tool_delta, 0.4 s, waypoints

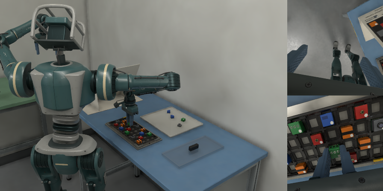R -79 868 1598, -1 100 -1, -59 0 81, 20. L -605 502 1844, 0 100 0, 100 0 -8, 110. Base. Camera 910, 0 40 92, 100 0 0

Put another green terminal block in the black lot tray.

R500500504499500501496 L500500500 B500500500
